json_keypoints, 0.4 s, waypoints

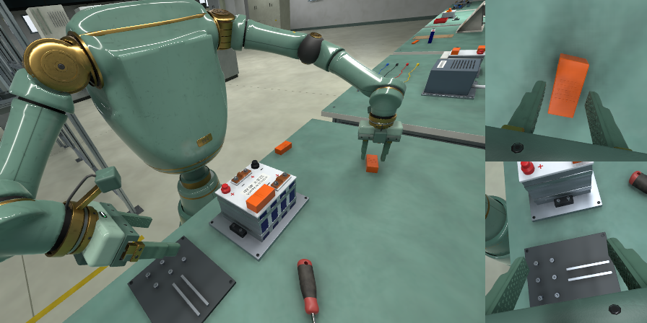R 362 -289 196, 0 62 -79, 100 0 0, 90. L 551 363 43, 0 0 -100, 94 33 0, 46. Base. Camera 680 -335 504, -61 55 -57, 73 66 -15
{"right": {"points": [361.8, -363.2, 291.0, 306.5, -289.5, 196.4, 416.7, -289.1, 196.5]}, "left": {"points": [551.1, 362.3, 163.0, 582.4, 373.7, 43.0, 519.7, 352.0, 42.9]}, "base": [0.0, 0.0, 0.000]}

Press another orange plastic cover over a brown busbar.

{"right": {"points": [361.7, -363.2, 291.0, 306.4, -289.6, 196.4, 416.6, -289.1, 196.5]}, "left": {"points": [551.6, 362.3, 143.5, 588.5, 375.2, 23.8, 516.3, 350.2, 23.2]}}
